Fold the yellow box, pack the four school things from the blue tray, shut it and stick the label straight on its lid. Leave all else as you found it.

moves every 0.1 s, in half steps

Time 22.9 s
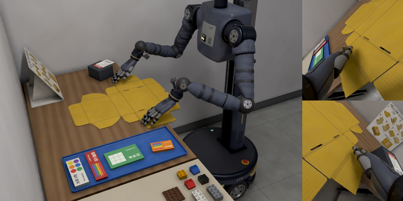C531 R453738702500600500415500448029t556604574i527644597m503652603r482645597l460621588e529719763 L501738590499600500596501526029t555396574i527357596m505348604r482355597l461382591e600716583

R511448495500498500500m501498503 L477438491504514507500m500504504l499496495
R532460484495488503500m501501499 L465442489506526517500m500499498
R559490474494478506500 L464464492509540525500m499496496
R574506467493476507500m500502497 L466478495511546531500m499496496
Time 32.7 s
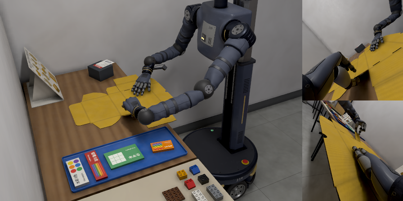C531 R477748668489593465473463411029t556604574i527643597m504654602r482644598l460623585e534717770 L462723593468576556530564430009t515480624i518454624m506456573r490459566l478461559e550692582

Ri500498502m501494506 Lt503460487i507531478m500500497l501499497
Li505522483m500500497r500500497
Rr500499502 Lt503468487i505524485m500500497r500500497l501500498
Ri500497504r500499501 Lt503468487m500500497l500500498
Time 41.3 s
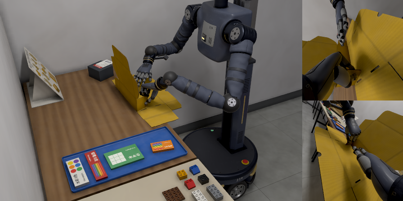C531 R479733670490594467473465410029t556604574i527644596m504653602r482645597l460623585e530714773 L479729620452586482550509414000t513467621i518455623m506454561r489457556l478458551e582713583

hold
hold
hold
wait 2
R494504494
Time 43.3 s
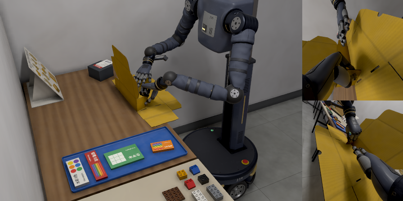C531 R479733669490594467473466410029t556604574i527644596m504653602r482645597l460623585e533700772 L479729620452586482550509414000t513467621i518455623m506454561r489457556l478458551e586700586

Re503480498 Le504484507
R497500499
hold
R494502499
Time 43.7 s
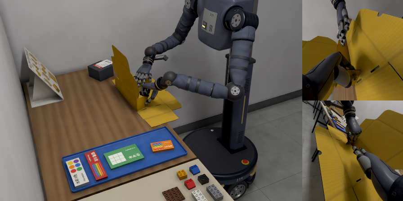C531 R479733670490594467473466410029t556604574i527644596m504653602r482645597l460623585e533699772 L479729620452586482550509414000t513467621i518455623m506454561r489457556l478458551e586699587

hold
hold
R543512504498498494500
R592520510496498490500
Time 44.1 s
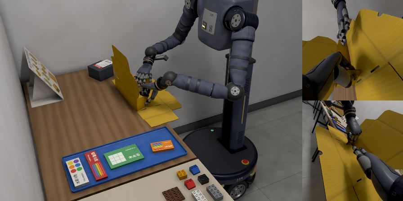C531 R482734670491594467473466410029t556604574i527644596m504653602r482645597l460623585e535699773 L479729620452586482550509414000t513468621i518456623m506454560r489457556l478458551e586700587

R613524513494500490500e585494533
R610522513494500490500e586490530
R610522513495500489500e582484531
R609524511495500489500e579480528
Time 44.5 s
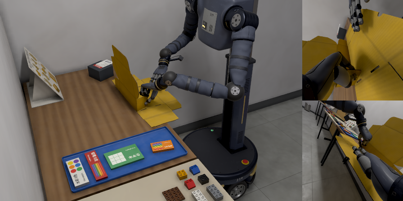C531 R508739673498593463470464412029t556604574i527644596m504653602r482645597l460623585e554696781 L479729620452586482550509414000t513468621i518456623m506454561r489457556l478458551e586699587

R608526495491504487500e585486510
R604532476488510481500e590496488
R593544460486516478500
R576554449484520479500
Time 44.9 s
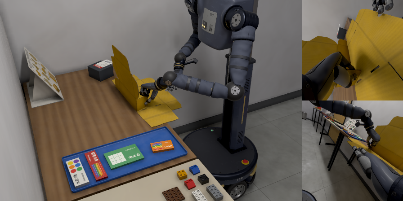C531 R531745670506589455459461418029t556604574i527644596m504653602r482645597l460623585e573695780 L479729620452586482550509414000t513467621i518456623m506454561r489457556l478458551e586699587

R535554444488518484500
R494546442492514488500
R463530445
R452514455501502497500
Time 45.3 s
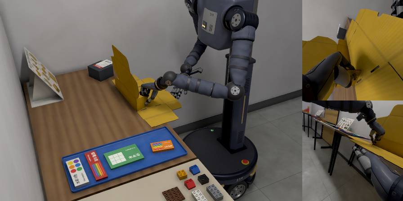C531 R534755657509585448447460425029t556604574i527644596m504653602r482645597l460623585e576701768 L479729620452586482550509414000t513468621i518456623m506454561r489457556l478458551e586699587

R467480471500502493500
R491450487499502484500
R500436493499504479500i500500501
R495432489499506477500
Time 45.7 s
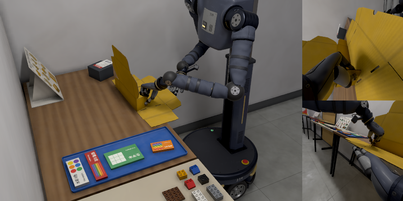C531 R531747653517584448442465426028t556604574i527643598m504652604r482645597l460623585e580703761 L479729620452586482550509414000t513468621i518456623m506454561r489457556l478458551e586699587

R489430486498506475500i500501499m501502497e501506483 L498530494
R486432485499506472500i500499501e471512495
R476436482499508469500i501502497e454518491 L498530494
R468440476501510468500i500500499m503505494e444522479
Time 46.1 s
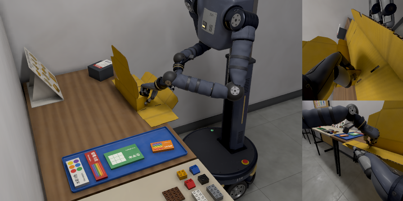C531 R530732650532579447432480429025t556604574i526640601m503648607r482644599l460623585e576706757 L478729620452586482550509414000t513467621i518455623m506454561r489457556l478458551e586699587

R460446467504512469500i500503496e435524468
R456456464505514471500i500499500m503507492e431522463
R466474477504510483500i501504495m503509491e454512477
Rm502509490r502504496
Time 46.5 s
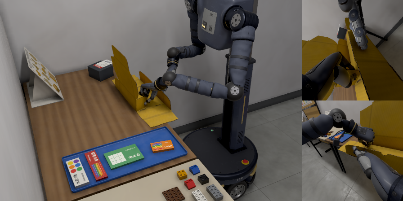C531 R524723645543573447424498435025t556604574i526639603m506649606r482641601l460623585e564710750 L478729619452586482550509414000t513467621i518455623m506454561r489457556l478458551e586699587

Rm501508491r501505495
Rm500508491r501504495
Ri500503496m499507493r500504495
Ri500499500m498506492
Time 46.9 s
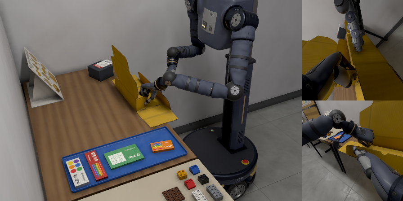C531 R523723644543573447424498435029t556604574i527641600m507654602r483645597l460623585e564710750 L478729619452586482550509414000t513467621i518455623m506454561r489457556l478458551e586699587

Ri500503497m497507491
Rm497505492r499502498
Rm497505493
R486500490508502497500i500500499m497505493r499501499e482506483
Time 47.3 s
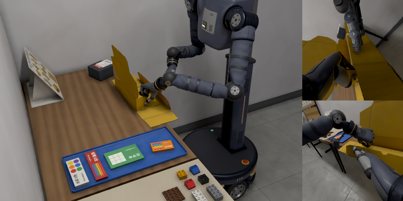C531 R523723644543573447424497435030t556604574i527642599m506656600r483647596l460623585e564710750 L478729619452586482550509414000t513467621i518455623m506454561r489457556l478458551e586699587

R476494477522506490500i500500499m497504493e451512457 L502530496
R467490471531508485500m497504493r499501499e423512443 L502532496
R464494473532506484500i500503496e408506442 L502534496
R485502491511500495500e441498500
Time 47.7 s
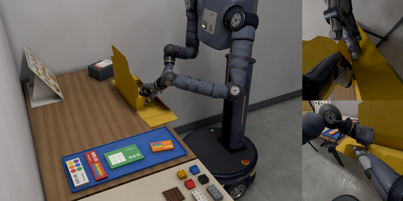C531 R518720639547578460422517440030t556604574i526640601m504658595r482647595l460623585e548711741 L478729619452586482550510414000t513467621i518455623m506454560r489457556l478458551e586699587

R521514518479494511500m498502498e512488578
R545526537465490523500m499500500r499500500e554480615 L502534496
R549536543470486527500m499499502e552472611
R540546536482484528500r500499501
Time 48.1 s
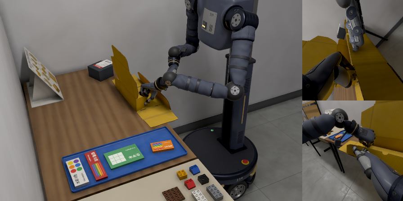C531 R526724646540575448426493434031t556604574i526640601m504659594r482647595l460623585e556708759 L478729619452586481550509414000t513467621i518455623m506454561r489457556l478458551e586699587

R532554527492488529500m499498503
R521550541499488529500m500497503
R509536566508484528500m501495507r501498502
R498520589517480527500
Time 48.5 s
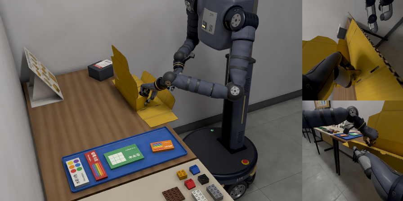C531 R530733656527582450436477426029t556604574i526640601m503656598r482646596l460623585e557701774 L478729619452586482550510414000t513468621i518456623m506454560r489457556l478458551e586699587

R494512601522478526500
R494506580517484520500
R497504535508492509500
R496502505
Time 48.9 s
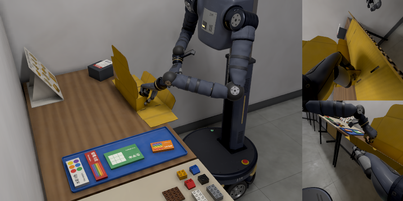C531 R530735672519591462449476417028t556604574i526640601m504654602r483645598l460623585e551690788 L478729619452586482550509414000t513468621i518456623m506454560r489457556l478458551e586699587

hold
hold
hold
hold
Re530508491
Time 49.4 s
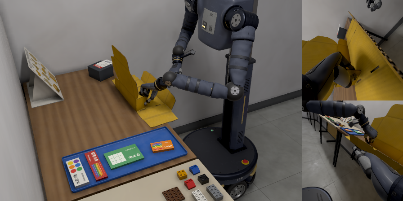C531 R529735672519591463449477417028t556604574i526640601m504654602r483645598l460623585e551691788 L478729619452586482550510414000t513468621i518456623m506454560r489457556l478458551e586699587

Re561518480
Re573520473
Re574520467
Re574518460
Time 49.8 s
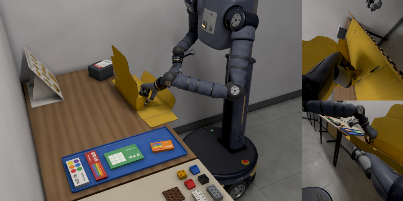C531 R529735672520591462449477417028t556604574i526640601m504654602r483645598l460623585e565694782 L478729619452586482550510414000t513468621i518456623m506454560r489457556l478458551e586699587

Re577518453
Re579516445
Re576514437
Re563508443
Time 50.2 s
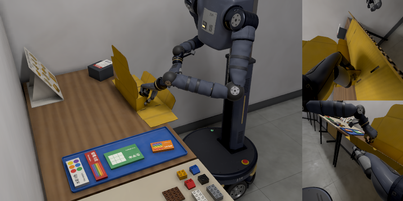C531 R529735672520591462449477417028t556604574i526640601m504654602r483645598l460623585e582698771 L478729619452586482550510414000t513468621i518456623m506454560r489457556l478458551e586699587

hold
hold
hold
hold
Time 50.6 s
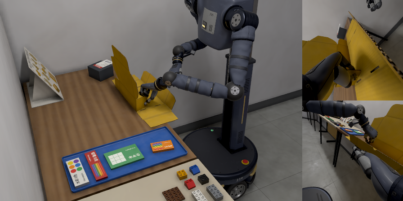C531 R529735672520591463449477417028t556604574i526640601m504654602r483645598l460623585e586698767 L478729619452586482550509414000t513468621i518456623m506454560r489457556l478458551e586699587

R493502504
R473506539504498507500e486490530
R452512573509496513500e471478559
R442514587510496515500e461470572
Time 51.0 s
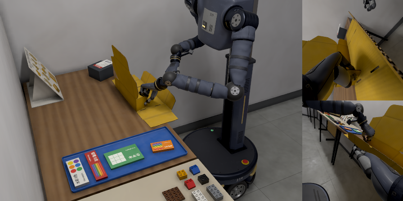C531 R524736681515593466452477416028t556604574i526640601m504654602r483645598l460623585e582696774 L478729619452586482550510414000t513468621i518456623m506454560r489457556l478458551e586699587

R439514587510494515500e459466569
R440512584511494517500
R440510584511494517500
R441512585510494515500
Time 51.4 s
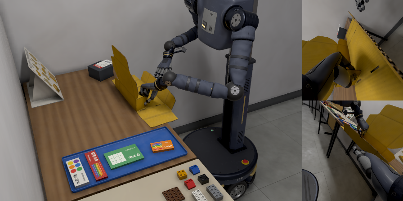C531 R511739700504596473458477412028t556604574i526640601m504654602r483645598l460623585e573687788 L478729619452586482550510414000t513468621i518456623m506454560r489457556l478458551e586699587

R441512585510494515500e469458548
R442510584511494517500
R443508577511496514500
R438492537510496508500
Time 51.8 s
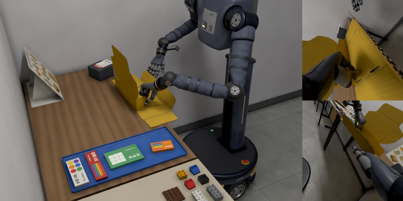C531 R498740718494598479465479409028t556604574i526640601m504654602r483645598l460623585e567678798 L478729619452586482550510414000t513468621i518456623m506454560r489457556l478458551e586699587

R434474497508496502500
R430466483510494496500
R428466484513490494500
R430466480517484494500
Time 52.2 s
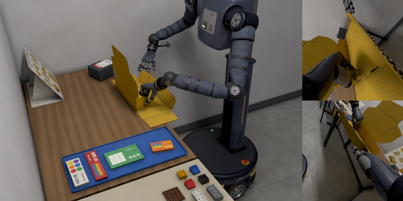C531 R484734717496599487470486406028t556604574i526640601m505653603r483644598l460623585e550679798 L478729619452586482550509414000t513468621i518456623m506454560r489457556l478458551e586699587

R432466472518478495500m500501498
R436466463518470495500m499501498e388506462
R442466454521466496500m499501498e390512447
R454464444522464498500e395514432
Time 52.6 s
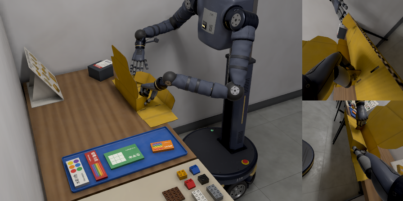C531 R472727710500600502490502400027t556604574i526640601m505652603r483644598l460623585e525680790 L478729619452586481550509414000t513468621i518456623m506454560r489457556l478458551e586699587

R468464435523460499500
R489466431527458502500m499501499
R509474432527456504500
R526492441519454504500m500502499
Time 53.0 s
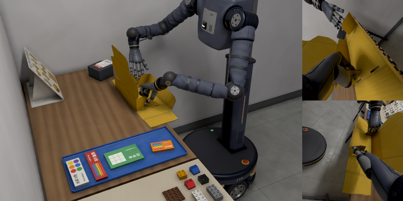C531 R470720698495598521521521405027t556604574i526640602m504653602r483644598l460623585e507682773 L478729619452586482550509414000t513468621i518456623m506454560r489457556l478458551e586699587

R534510450514456503500i501504495m501501500
R523514469507472503500i502504494m501500500
Ri502504494m501500500
Ri502504494m500501498
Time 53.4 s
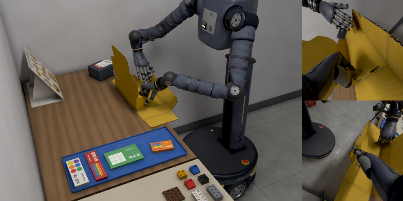C531 R474721691488596525540528413028t556604574i526641600m505652604r483644598l460623585e503683766 L478729619452586482550509414000t513468621i518456623m506454560r489457556l478458551e586699587

R497502499i502504493m500502498
R492500503499504498500i502504493m500502498
R474494522495522496500i501503493
R454490546488542496500m500502498
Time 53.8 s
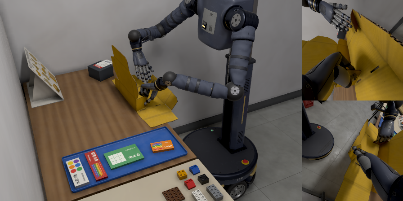C531 R473720693491597524534526410030t556604574i527644596m505654602r483644598l460623585e504683768 L478729619452586482550510414000t513468621i518456623m506454560r489457556l478458551e586699587

R452504566478546495500i500500497
R455522571471538495500i500499501
R438532566469522501500i500501500
R413532553474506507500i500501501m500499501
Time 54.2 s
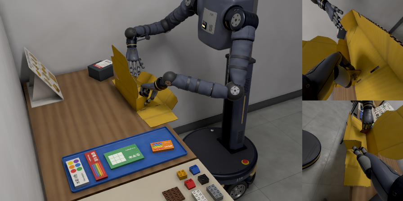C531 R462723707498600506509506401031t556604574i527644594m505655600r483645598l460623585e513680781 L478729619452586481550509414000t513468621i518456623m506454560r489457556l478458551e586699587

R396524534483496511500i499499502
R388514515490492511500i499498503
R386510497494490509500m500499501
R388514484495490508500
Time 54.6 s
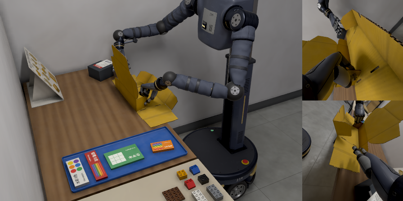C531 R439726711491599495513496401030t556604574i527644596m505654602r483645598l460623585e505681772 L478729619452586482550509414000t513468621i518456623m506454560r489457556l478458551e586699587

R396520471496490505500
R410522460497488502500
R448524448
R491524442502498499500
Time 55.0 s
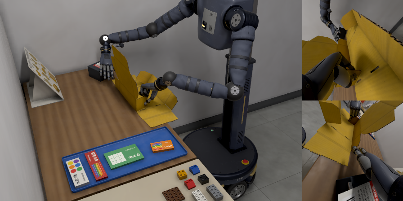C531 R421730702490599491521493402029t556604574i526643596m505653602r483645598l460623585e491677752 L478729619452586482550510414000t513468621i518456623m506454560r489457556l478458551e586699587

R530518469507506493500
R557504499513514487500
R569496515515518483500
R571492511515520483500i501499501
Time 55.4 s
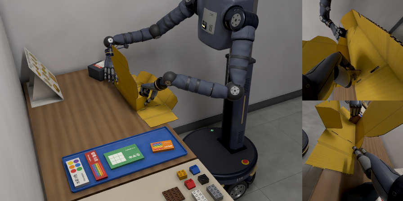C531 R432731700498600499512500401029t556604574i526643597m505653602r483645598l460623585e497681758 L478729619452586481550509414000t513468621i518456623m506454560r489457556l478458551e586699587

R568490506514520481500
R567488500514520481500i501499501
R566486491513526480500i502501500
R565484482510530479500
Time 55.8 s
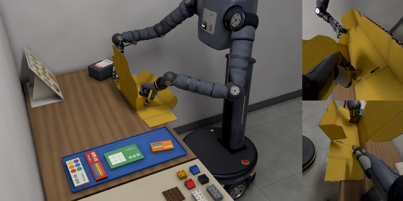C531 R448728702511599510495510401029t556604574i525642598m505653602r483645598l460623585e503683767 L478729620452586482550510414000t513468621i518456623m506454560r489457556l478458551e586699587

R563486476510534479500
R564488473510534479500i502501499
R561494461505534485500i503502498
R555498448501532494500
